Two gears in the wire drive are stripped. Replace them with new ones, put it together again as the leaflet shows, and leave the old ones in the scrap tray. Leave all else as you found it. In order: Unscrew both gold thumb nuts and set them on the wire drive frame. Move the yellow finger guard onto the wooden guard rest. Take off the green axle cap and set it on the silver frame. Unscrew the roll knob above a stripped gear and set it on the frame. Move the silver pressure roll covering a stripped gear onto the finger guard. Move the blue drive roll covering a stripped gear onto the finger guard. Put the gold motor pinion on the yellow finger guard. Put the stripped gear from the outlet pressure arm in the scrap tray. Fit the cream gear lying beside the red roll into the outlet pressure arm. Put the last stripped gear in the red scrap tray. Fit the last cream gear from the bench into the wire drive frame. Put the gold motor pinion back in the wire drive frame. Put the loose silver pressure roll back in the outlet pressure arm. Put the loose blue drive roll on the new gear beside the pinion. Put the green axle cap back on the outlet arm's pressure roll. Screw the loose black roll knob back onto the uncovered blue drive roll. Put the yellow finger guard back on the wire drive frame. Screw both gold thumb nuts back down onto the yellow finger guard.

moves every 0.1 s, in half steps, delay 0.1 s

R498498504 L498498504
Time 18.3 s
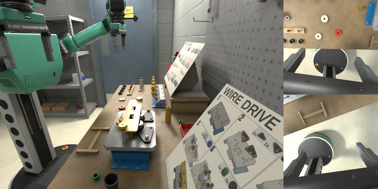C521 R421516354499600501477500403110e341474308 L470515454500600499476499403110e444473542

B502498500
B507491499
B515483498
R501502494 B522474497
B529466497
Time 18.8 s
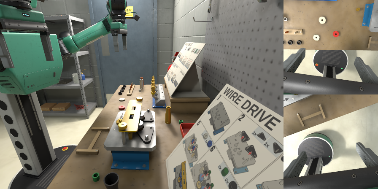C521 R423515349499600500477500403110e343474304 L472514449500600499476499403110e446473538

B535459496
B539454495
L496498498 B542451495
B544449495
B545448494
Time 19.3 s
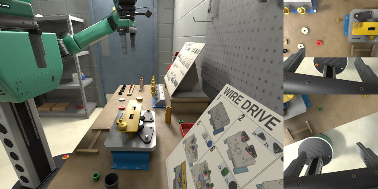C521 R437516316499600501475501403110e356474272 L487515415500600499474499403110e463473504

B544448494
B542450495
B539454495
B534460496
B528467497
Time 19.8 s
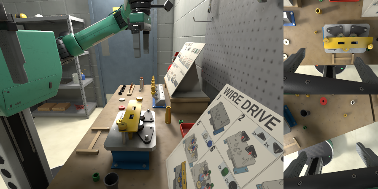C521 R447516286499600501473501404110e365474247 L500515385500600500473500404110e476473477

B522474497
B515483498
B507492499
hold
hold
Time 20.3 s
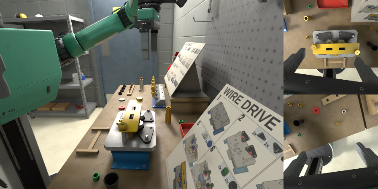C521 R452516274499600501472501404110e370474233 L505515372500600500472500404110e483473462

hold
hold
R507508513500508500460 L497512505500506500460
R513514531500516500460 L491526518500516500460
R525524560500528500460 L484550535500528500460
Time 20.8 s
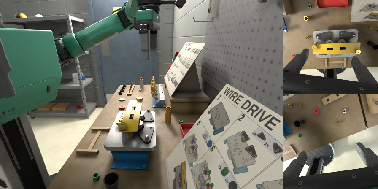C521 R453517277499600501467501406089e372473234 L504517374500600500467499406074e483475464

R536536579498540499460e562468528 L481572544500540500463
R543544592498546499467e574462536 L479586550500546500500
R543546595501548498500e580466541 L478590552500550500500
R543546595501550498500e583470548 L476590551500550500500
R543548592501550498500e587472554 L475588548500548500500
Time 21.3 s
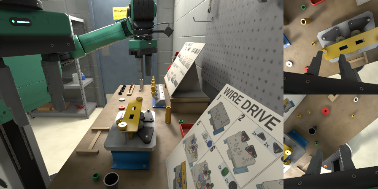C521 R463527297499600500436500423037e386466241 L500536385500600500436500424037e484484474

R543546595501550498500e589476559 L479580541502536501500
R543546595501550498500e589480564 L484566530502520501500
R543546595501550498500e588484570 L490546515500508500500
R543546592501550498500e585488575 L495528504
R543546592501550498500e583494579 L497514501
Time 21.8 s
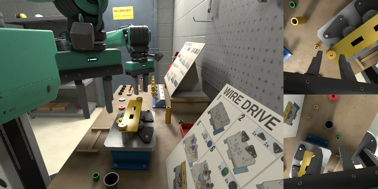C521 R474540321499600500409499459037e408459257 L496554392500600500420500440037e483495483

R542548589501548498500e579500582
R535546577501536498500
R527544561501524498500 L498498499
R515534532502512496500
R505526512
